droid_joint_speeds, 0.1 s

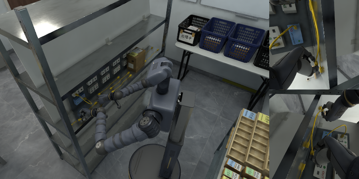R joints 35 31 -58 111 -8 -68 -4, 584 -128 49, 64 -51 -58, 62 78 0, 4, tips 15 33 124, 16 59 126, 7 45 65, -10 42 58, -22 41 53. L joints 55 26 -79 94 -3 -69 14, 646 106 39, 59 57 -57, -70 72 1, 3, tips 15 -33 124, 17 -57 125, 7 -44 71, -10 -40 63, -21 -39 57. Torso joints 754. Base. Camera -26 844 1266, 21 -68 -70, -95 -30 1

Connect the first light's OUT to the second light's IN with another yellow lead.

[0.00, 0.01, 0.00, 0.00, 0.01, 0.01, 0.00, 1.00, 0.000, 0.000, 0.000, 0.000, 0.000, 0.000, 0.000, 0.000, 0.000, 0.000, 0.000, 0.000, 0.000, 0.000, 0.000, 0.01, 0.07, 0.00, 0.06, 0.04, 0.11, -0.07, 1.00, 0.000, 0.000, 0.000, 0.000, 0.000, 0.000, 0.000, 0.000, 0.000, 0.000, 0.000, 0.000, 0.000, -0.010, -0.008, -0.001, 0.000, 0.000, 0.00]
